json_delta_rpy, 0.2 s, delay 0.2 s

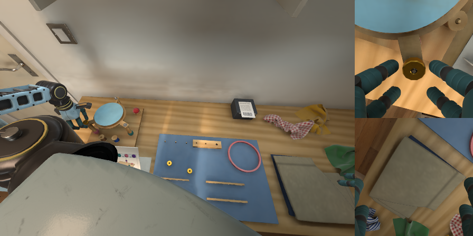R 378 -439 283, 0 0 -100, 50 87 0, 112, tips 19 -66 131, 19 66 131, -19 66 131, -19 -66 131. L 184 620 139, -7 6 -100, -70 -72 1, 34, tips 19 25 131, 19 -25 131, -19 -24 131, -19 24 131. Base. Head 29 57. Camera 112 34 721, 47 26 -84, 48 -88 0

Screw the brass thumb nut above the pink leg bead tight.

{"left": {"position": {"x": -1.4, "y": -1.5, "z": -0.6}, "rotation": {"roll": -0.1, "pitch": 0.2, "yaw": 5.2}}}
